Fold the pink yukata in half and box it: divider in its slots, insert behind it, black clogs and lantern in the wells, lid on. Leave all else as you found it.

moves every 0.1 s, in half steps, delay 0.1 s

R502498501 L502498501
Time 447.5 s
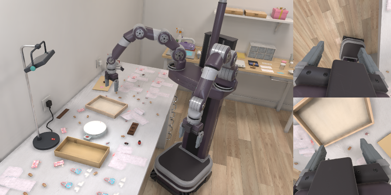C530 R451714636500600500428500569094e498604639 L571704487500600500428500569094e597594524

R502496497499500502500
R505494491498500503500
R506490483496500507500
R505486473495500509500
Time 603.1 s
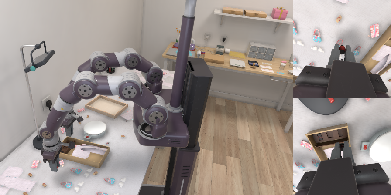C530 R406727514500600500528500596011e450616528 L409722446500600500506500600018e451609450

R489524503
R490524501499498502500
R493522500
R497518501
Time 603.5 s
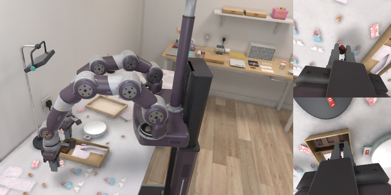C530 R404733514500600500527500596011e448622528 L409722446500600500506500600018e451609451

R502518501
R502516501
R502518501
R502520501
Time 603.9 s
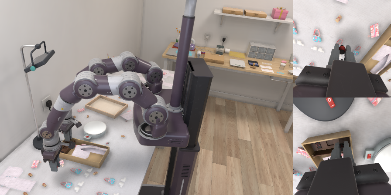C530 R404737514500600500527500596011e447626528 L409722446500600500506500600018e451609450

R502518501
R502516501
R502510501
R502506501
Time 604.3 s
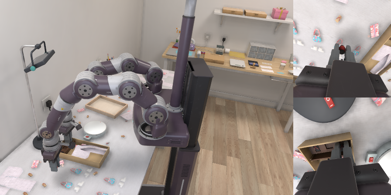C530 R403741514500600500527500596011e447630528 L409722446500600500506500600018e451609451

hold
hold
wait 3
R501498498
hold
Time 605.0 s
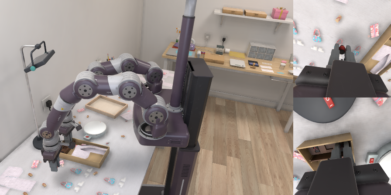C530 R403742514499600500527500596011e446631528 L409722446500600500506500600018e451609450

hold
hold
R502500501
hold
R502502501
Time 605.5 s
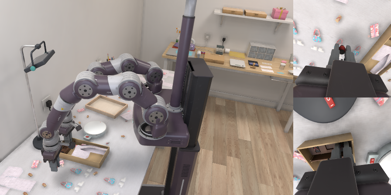C530 R403742514499600500527500596011e446631528 L409722446500600500506500600018e451609450

R502504501
R502506501
R500506500
R500504500
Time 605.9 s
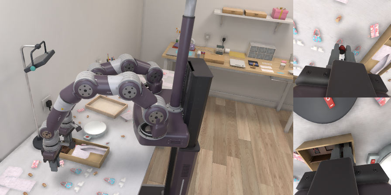C530 R403743514500600500527500596011e446632528 L409722446500600500506500600018e451609450

R502502501
hold
hold
R502500501500500500514
R502500501500500500503
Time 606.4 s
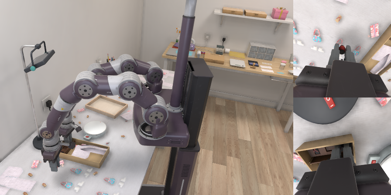C530 R403744514499600500527500596011e446633528 L409722446500600500506500600018e451609450

hold
hold
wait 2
R503496502
R502492501
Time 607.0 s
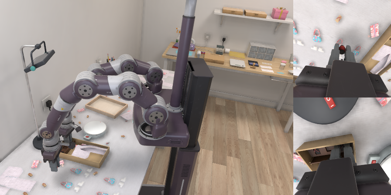C530 R403744514499600500527500596014e446633528 L409722446500600500506500600018e451609450

R500484500
R500478500
R502474501
R503472502
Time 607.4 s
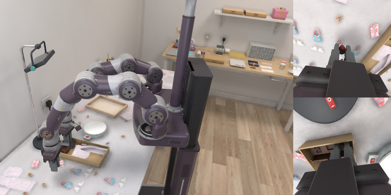C530 R403742514499600500527500596014e446631528 L409722446500600500507500600018e451609451

R501470503
R502468504
R503466511 L501498505
R502462520 L500498512500502500500
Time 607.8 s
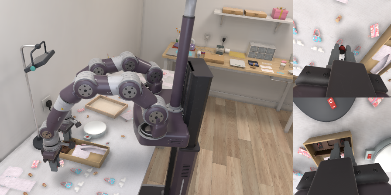C530 R403735514499600500527500596014e447625528 L409722446500600500506500600018e451609450

R502464532 L500498519
R503472542499500497504 L500498523499502502500
R503484549 L497500531499504502500
R502494555500498500500 L496502537500506500500
